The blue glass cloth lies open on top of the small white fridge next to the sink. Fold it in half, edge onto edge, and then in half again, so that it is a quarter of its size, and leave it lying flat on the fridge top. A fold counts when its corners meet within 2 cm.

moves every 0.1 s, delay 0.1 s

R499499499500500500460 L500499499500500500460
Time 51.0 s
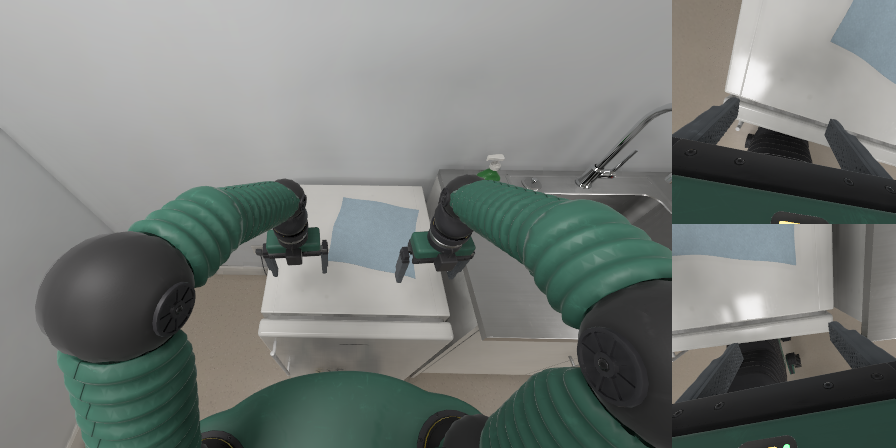C554 R551653326500600500600500507110e549544259 L478664336500600500600500508110e461552273

R501501504500497500460 L502501504501504501460
R503504513500493500460 L505503512502511501460
R505508522500488500460 L508506521503518502460
R507511529500484500460 L511509528504523503460
R508513533501481500469 L513511532505526504471
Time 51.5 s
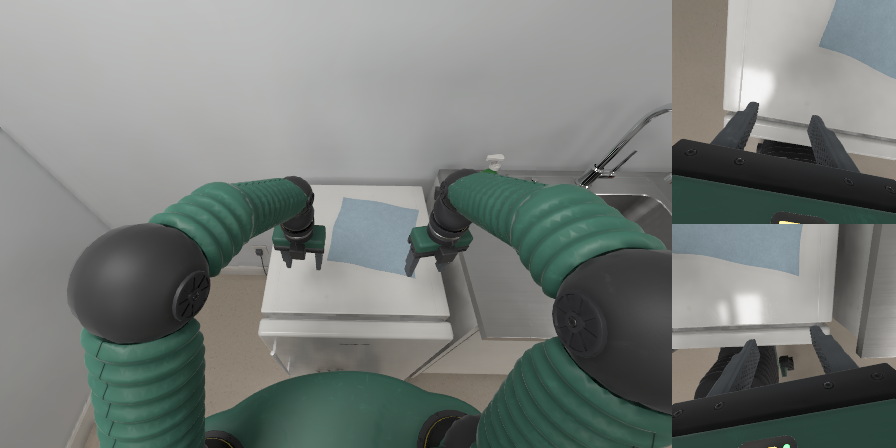C554 R553655333500600499598500520059e549546266 L480667342498600503599503489057e462554277

R508515535501480500500 L514512533505528504500
R508516535501480500500 L514512534506529504500
R508516535501480500500 L513512534506529504500
R508517535501480500500 L514512534506529504500
R508518535501479499500 L514512534506529504500
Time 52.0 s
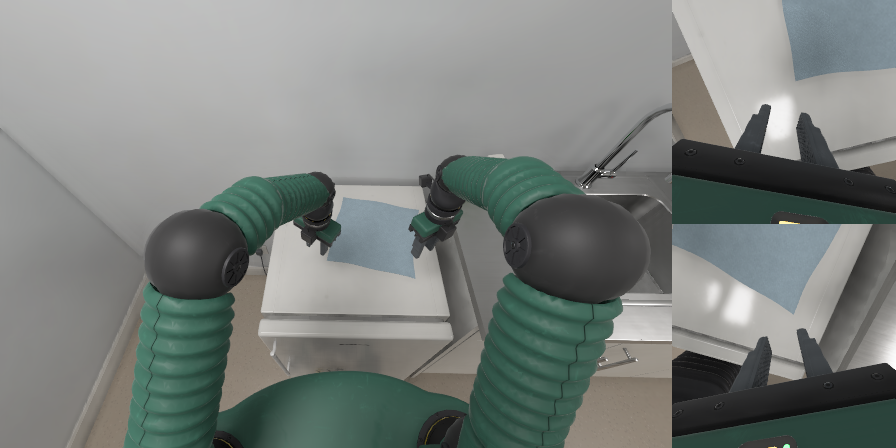C554 R557663350500600499586501550035e550554284 L487673358495599512584511446035e466564288

R508520534501479499500 L514513535506530504500
R507521533501480500500 L513513535506530504500
R507522532502480500500 L513513534506529504500
R507523532502479500500 L513514534506529503500
R507524531501479500500 L513514534506529503500
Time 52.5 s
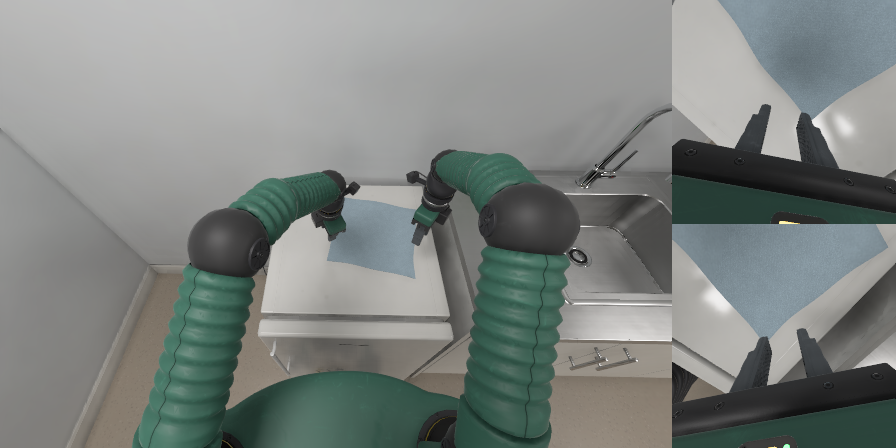C554 R561675368500600499562501578035e555567300 L494681377497597523544522413035e467576298

R506525529501480500500 L513514533506529504500
R506526526501481500500 L512515532506528504500
R505526524502482500500 L511514529506527503500
R504523519502485499500 L510512525505521502500
R502519515501490499500 L507511521503514501500
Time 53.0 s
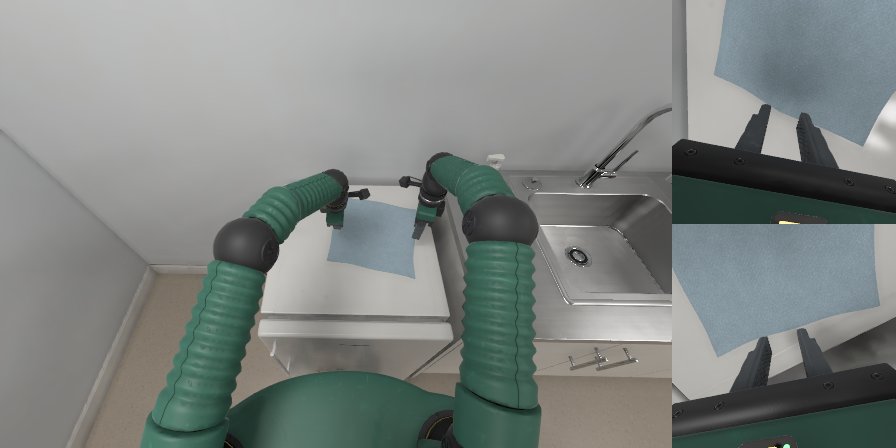C554 R565691384500600499528501596035e559586313 L502690395505595532490532406035e467593307

R501512509501495500500 L504507513502508500500
R500505503501498500500 L501502505
hold
R499497498
hold
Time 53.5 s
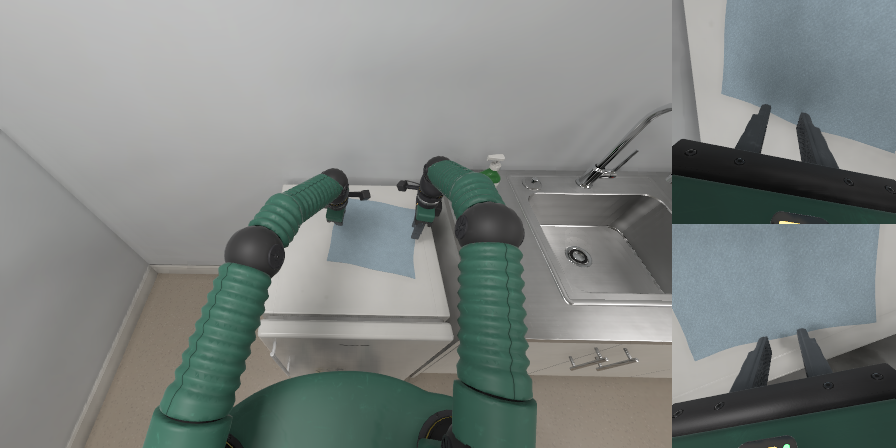C554 R565696387500600500521500598035e560594316 L504693400508594533480534408035e467602310

hold
hold
R499497499 L499498497
R498496498
L498497498
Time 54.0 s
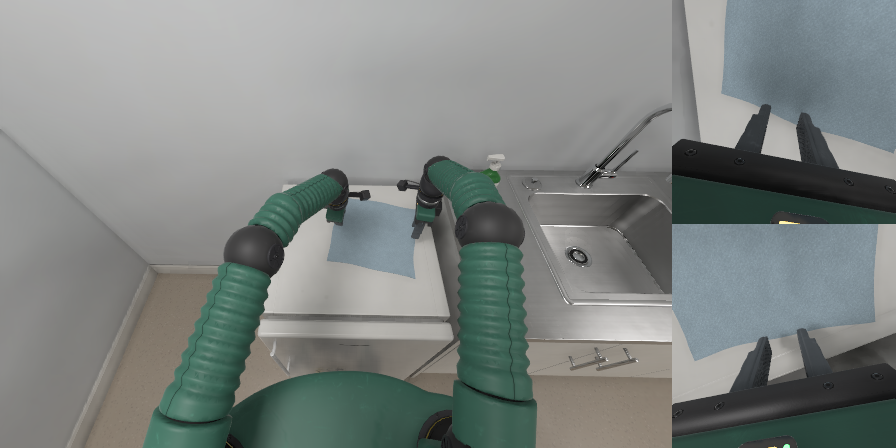C554 R565695387500600500521500598035e560593316 L504693400508594533480534408035e467601310

hold
hold
R499500499 L499500498
R497507498 L497508497499500501500
R494515497 L496516497498500501500
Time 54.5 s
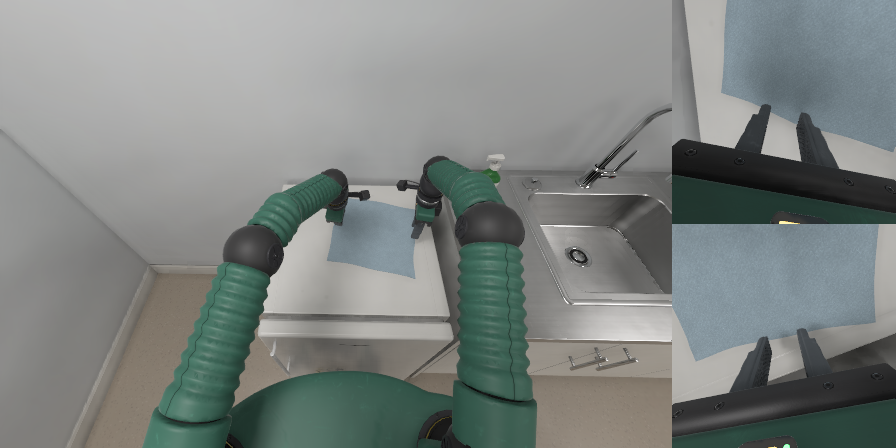C554 R565695387500600500521500598035e560593316 L503693400508594533480534408035e467601310

R494520497 L496520498498500500500
R496520498 L496519498498500500500
R498515498 L497515498
R498510498 L499510497
R498504498501498500500 L498505494499498500500
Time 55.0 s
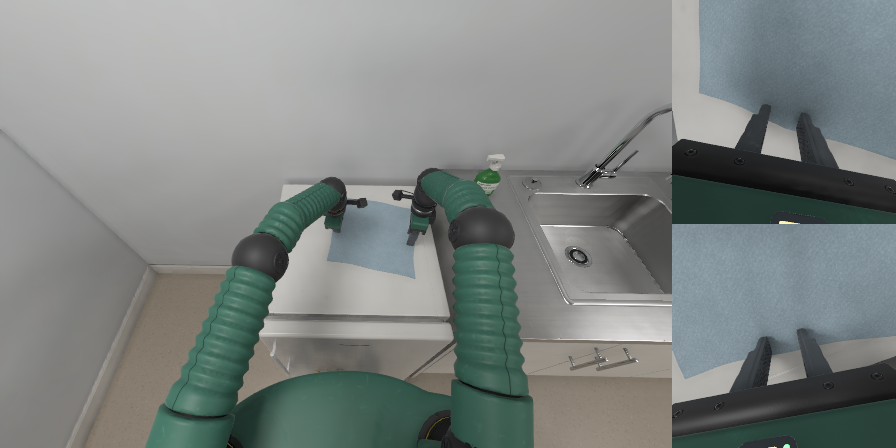C554 R563705386500600500521500598035e559598317 L502703399507595530480530407035e468609311

R498502498500496500500 L497503489496496501500
R497502499500493500500 L495504484493493501500
R497502499500490500500 L494504479490490501500
R496502498500488500500 L494505474488489501500
R495502498500488500500 L494505472488489501500
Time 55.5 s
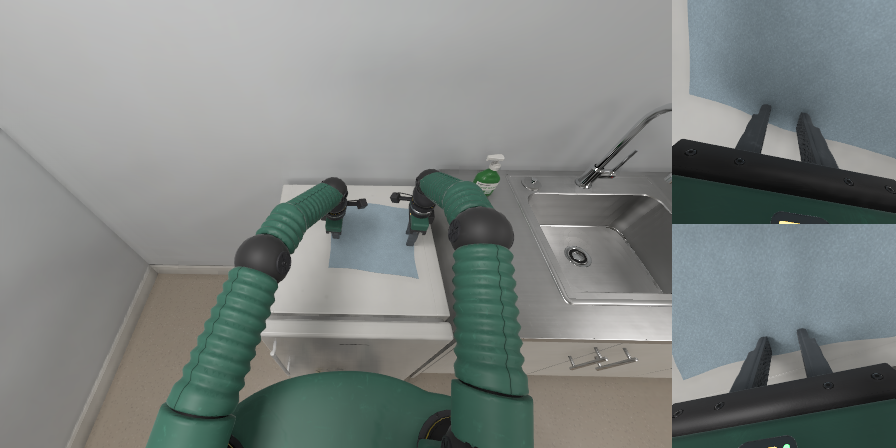C554 R563705387500600500509500600035e560599319 L500704393503598520491520403035e469610312

R495502498500489500500 L494505472488489501500
R495502498500489500500 L495505473488489500500
R495502499500491500500 L496504478490490500500
R495502499500493501500 L497503483493493500500
R496502499500496501500 L498503489
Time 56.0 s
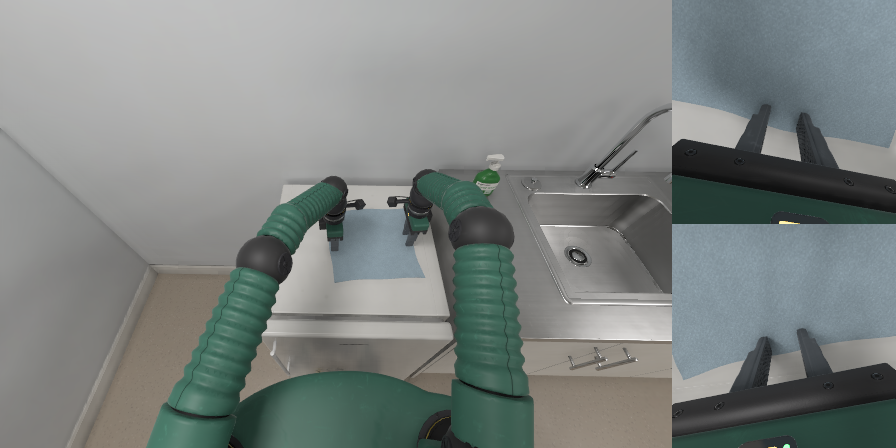C554 R561705387501600501491500600035e560598318 L498705381500600502509502400035e469611312

hold
hold
hold
R498502498500500500490 L499502498500499500490
R498502497500500500490 L499502497500499500490
R499502497500500500490 L499502497500500499490
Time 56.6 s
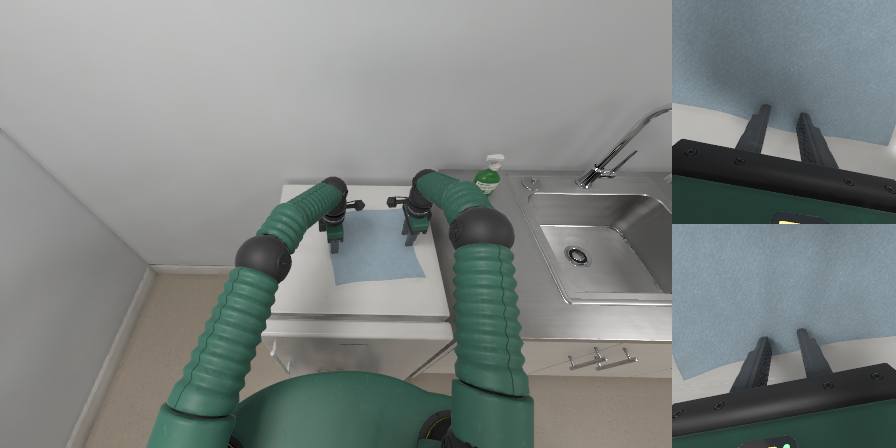C554 R560705387500600500489500599030e560598319 L498706380500600500511500401031e469610312

R500502497500500500490 L499502497500500499490
R500502497500500500490 L499502497500500500490
R500502498500500500493 L499502498500500500492
R500502498499500500494 L499502498499500500494
R499501499 L499501499
